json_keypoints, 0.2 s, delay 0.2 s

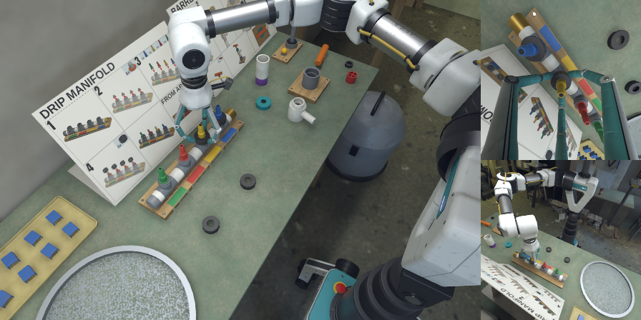R 623 -58 75, 0 0 -100, -37 93 0, 36, tips 0 -24 199, 23 9 199, -20 14 199. Base. Camera 223 403 827, 29 -49 -82, -85 -52 1
{"arm": {"points": [623.2, -58.5, 194.8, 633.4, -84.7, 74.8, 612.8, -32.3, 74.8], "thumb": [0.0, -24.4, 199.4], "index": [23.1, 9.4, 199.0], "middle": [-20.2, 13.9, 199.1]}, "base": [0.0, 0.0, 0.000]}

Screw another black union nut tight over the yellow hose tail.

{"arm": {"points": [623.6, -58.0, 195.5, 623.9, -78.7, 75.5, 622.8, -37.0, 75.5], "thumb": [0.0, -9.7, 195.3], "index": [2.5, 5.9, 193.0], "middle": [-9.0, -1.0, 194.1]}, "base": [0.1, 0.1, 0.000]}
